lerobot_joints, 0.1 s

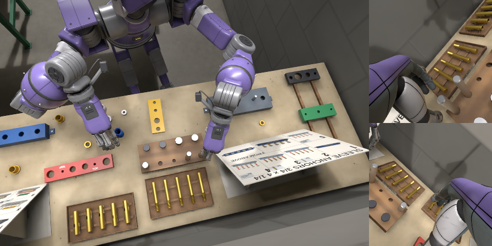R joints 117 52 -37 117 -107 115 -130, 480 -228 249, 0 0 -100, 100 0 0, 96, tips 15 -12 123, 21 106 124, 4 106 125, -13 107 122. L joints 119 25 -59 78 70 -82 13, 641 51 160, -1 1 -100, -82 57 1, 39, tips 15 -20 124, 24 -74 125, 7 -74 125, -10 -40 66. Torso joints 330. Base. Camera 748 -120 920, -27 16 -95, 41 91 4
{"right_j1.pos": 117.2, "right_j2.pos": 51.7, "right_j3.pos": -37.4, "right_j4.pos": 117.2, "right_j5.pos": -106.5, "right_j6.pos": 115.0, "right_j7.pos": -130.1, "right_grip.pos": 100, "right_thumb_x.pos": 14.9, "right_thumb_y.pos": -11.9, "right_thumb_z.pos": 123.1, "right_index_x.pos": 21.1, "right_index_y.pos": 105.6, "right_index_z.pos": 124.2, "right_middle_x.pos": 3.9, "right_middle_y.pos": 106.2, "right_middle_z.pos": 125.3, "right_ring_x.pos": -12.6, "right_ring_y.pos": 106.7, "right_ring_z.pos": 121.6, "left_j1.pos": 118.6, "left_j2.pos": 24.9, "left_j3.pos": -59.1, "left_j4.pos": 78.3, "left_j5.pos": 70.4, "left_j6.pos": -81.9, "left_j7.pos": 13.3, "left_grip.pos": 41, "left_thumb_x.pos": 14.7, "left_thumb_y.pos": -19.7, "left_thumb_z.pos": 124.4, "left_index_x.pos": 23.9, "left_index_y.pos": -73.9, "left_index_z.pos": 125.3, "left_middle_x.pos": 6.8, "left_middle_y.pos": -74.5, "left_middle_z.pos": 125.1, "left_ring_x.pos": -10.0, "left_ring_y.pos": -40.1, "left_ring_z.pos": 65.7, "t1.pos": 330.5, "forward.pos": 0.0, "left.pos": 0.0, "turn_left.pos": 0.0}

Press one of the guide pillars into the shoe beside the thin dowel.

{"right_j1.pos": 117.7, "right_j2.pos": 51.5, "right_j3.pos": -37.3, "right_j4.pos": 116.9, "right_j5.pos": -106.3, "right_j6.pos": 115.4, "right_j7.pos": -130.2, "right_grip.pos": 100, "right_thumb_x.pos": 14.9, "right_thumb_y.pos": -11.9, "right_thumb_z.pos": 123.1, "right_index_x.pos": 21.1, "right_index_y.pos": 105.6, "right_index_z.pos": 124.2, "right_middle_x.pos": 3.9, "right_middle_y.pos": 106.2, "right_middle_z.pos": 125.3, "right_ring_x.pos": -12.6, "right_ring_y.pos": 106.7, "right_ring_z.pos": 121.6, "left_j1.pos": 118.5, "left_j2.pos": 23.4, "left_j3.pos": -60.9, "left_j4.pos": 76.8, "left_j5.pos": 69.6, "left_j6.pos": -79.5, "left_j7.pos": 13.5, "left_grip.pos": 41, "left_thumb_x.pos": 14.9, "left_thumb_y.pos": -20.2, "left_thumb_z.pos": 124.4, "left_index_x.pos": 23.9, "left_index_y.pos": -74.2, "left_index_z.pos": 125.3, "left_middle_x.pos": 6.7, "left_middle_y.pos": -74.9, "left_middle_z.pos": 125.1, "left_ring_x.pos": -10.0, "left_ring_y.pos": -40.2, "left_ring_z.pos": 64.9, "t1.pos": 327.5, "forward.pos": 0.0, "left.pos": 0.0, "turn_left.pos": 0.0}
